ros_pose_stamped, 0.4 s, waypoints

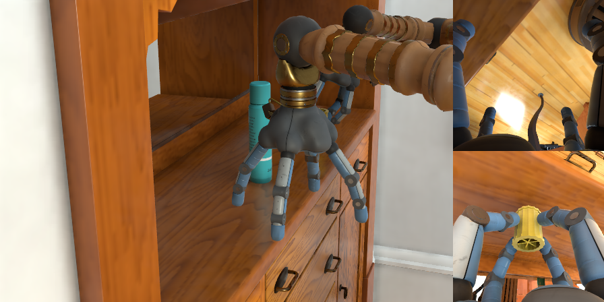R 595 -209 75, 32 13 -94, 34 91 24, 44, tips 0 -33 178, 32 0 179, 0 31 178, -32 -1 178. L 443 528 118, 0 0 -100, 0 -100 0, 195, tips 0 110 179, 110 0 179, 0 -110 179, -110 0 179. Camera 143 1556 563, 37 -88 -31, -93 -38 -2
right_pose: {position: {x: 0.5947, y: -0.2094, z: 0.0754}, orientation: {x: 0.193, y: 0.966, z: 0.096, w: 0.146}}
right_gripper: {position: 0.0443}
right_thumb: {thumb_x: 0.0000, thumb_y: -0.0326, thumb_z: 0.1780}
right_index: {index_x: 0.0321, index_y: 0.0000, index_z: 0.1787}
right_middle: {middle_x: 0.0001, middle_y: 0.0313, middle_z: 0.1781}
right_ring: {ring_x: -0.0317, ring_y: -0.0005, ring_z: 0.1781}
left_pose: {position: {x: 0.4425, y: 0.5282, z: 0.1182}, orientation: {x: 1.000, y: 0.000, z: -0.001, w: 0.000}}
left_gripper: {position: 0.1954}
left_thumb: {thumb_x: 0.0000, thumb_y: 0.1098, thumb_z: 0.1788}
left_index: {index_x: 0.1098, index_y: 0.0000, index_z: 0.1788}
left_middle: {middle_x: 0.0000, middle_y: -0.1098, middle_z: 0.1788}
left_ring: {ring_x: -0.1098, ring_y: 0.0000, ring_z: 0.1788}

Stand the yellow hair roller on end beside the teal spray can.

right_pose: {position: {x: 0.5927, y: -0.1974, z: 0.0771}, orientation: {x: 0.197, y: 0.965, z: 0.096, w: 0.146}}
right_gripper: {position: 0.0293}
right_thumb: {thumb_x: 0.0000, thumb_y: -0.0239, thumb_z: 0.1740}
right_index: {index_x: 0.0174, index_y: -0.0002, index_z: 0.1719}
right_middle: {middle_x: -0.0007, middle_y: 0.0191, middle_z: 0.1730}
right_ring: {ring_x: -0.0176, ring_y: -0.0003, ring_z: 0.1719}
left_pose: {position: {x: 0.4425, y: 0.5280, z: 0.1180}, orientation: {x: 1.000, y: 0.000, z: -0.001, w: 0.000}}
